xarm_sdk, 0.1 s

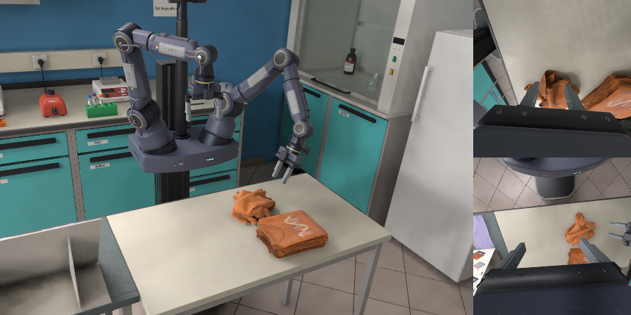R 372 -64 386, 0 0 -100, 0 100 0, 110. L 450 255 105, 1 -41 -91, 100 8 -2, 50. Base. Camera 1665 -644 898, -79 44 -43, 47 88 6
right.set_servo_cartesian([371.9, -63.8, 386.1, -179.9, -0.1, -180.0])
right.set_gripper_position(850)
left.set_servo_cartesian([450.2, 255.0, 105.5, -178.5, 24.0, 95.3])
left.set_gripper_position(388)
base.move(0.0, 0.0, 0.0)

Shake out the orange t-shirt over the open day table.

right.set_servo_cartesian([371.9, -63.9, 386.1, -180.0, -0.1, -180.0])
left.set_servo_cartesian([456.4, 252.1, 91.5, -179.9, 24.9, 89.7])
base.move(0.0, -0.1, 0.0)
